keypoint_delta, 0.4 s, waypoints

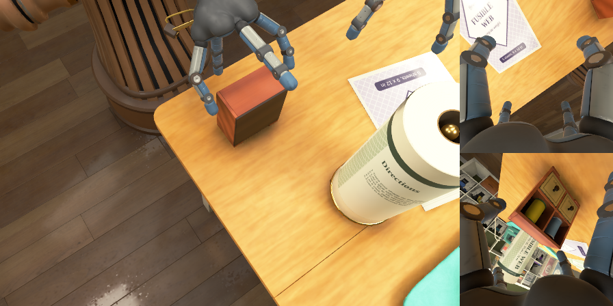R 55 582 373, 41 69 -59, 82 0 57, 159, tips 0 -90 179, 146 0 157, 0 89 179, -146 0 158. L 331 515 507, 0 100 0, -82 0 -57, 195, tips 0 110 179, 110 0 179, 0 -110 179, -110 0 179. Camera 724, 2 93 37, 100 -2 0

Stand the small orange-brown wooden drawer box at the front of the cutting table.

R490431492495499497503500502t500500500i500500500m500501500r499500500 L500500500
